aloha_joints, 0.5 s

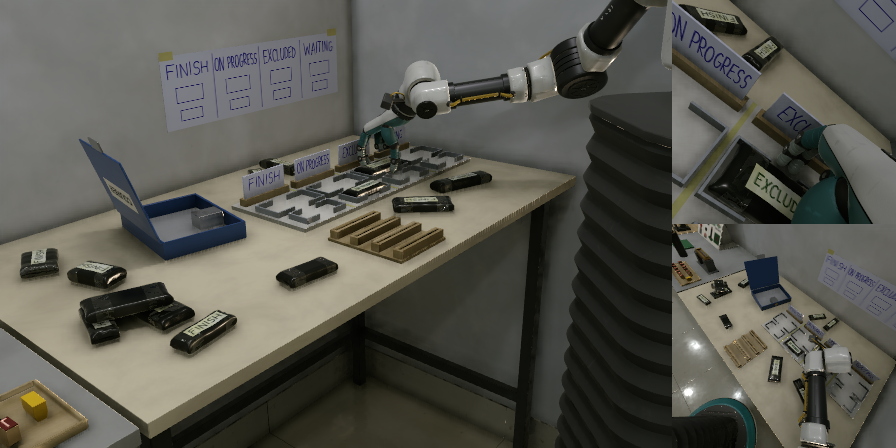R joints 0 48 79 22 -53 46, 413 -611 27, 0 0 -100, 72 -69 0, 64, tips 15 8 124, 24 86 125, 6 86 126, -10 40 65, -21 39 59. Torso joints 391. Base. Camera 589 896 476, -4 -93 -37, -100 6 -3
[-0.006, 0.837, 1.386, 0.387, -0.927, 0.810, 0.66, 0.015, 0.008, 0.124, 0.024, 0.086, 0.125, 0.006, 0.086, 0.126, -0.010, 0.040, 0.065, -0.021, 0.039, 0.059, 0.391, 0.000, 0.000, 0.000]

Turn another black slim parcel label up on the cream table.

[-0.081, 0.932, 1.550, 0.428, -1.002, 0.938, 0.67, 0.015, 0.008, 0.124, 0.024, 0.087, 0.125, 0.006, 0.087, 0.126, -0.010, 0.040, 0.066, -0.021, 0.039, 0.059, 0.391, 0.000, 0.000, 0.000]
